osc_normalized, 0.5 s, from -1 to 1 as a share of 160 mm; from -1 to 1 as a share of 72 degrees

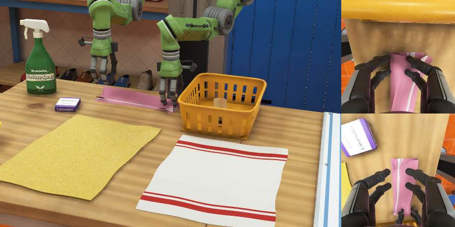R 525 -170 84, -7 0 -100, -100 1 7, 32, tips 18 -24 146, 18 24 147, -18 24 146, -18 -24 146. L 483 65 18, 0 5 -100, 100 0 0, 31, tips 18 23 146, 18 -24 147, -18 -24 147, -18 24 147. Camera 2175 548 685, -89 -26 -38, -29 96 3

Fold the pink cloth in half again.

[0.000, 0.000, 0.000, 0.000, 0.000, 0.000, 0.49, 0.000, 0.000, 0.000, 0.000, 0.000, 0.000, 0.000, 0.000, 0.000, 0.000, 0.000, 0.000, -0.046, -0.006, -0.003, 0.000, 0.000, 0.000, 0.79, 0.000, -0.051, 0.000, 0.000, 0.048, 0.000, 0.000, 0.049, 0.004, 0.000, -0.048, 0.000]
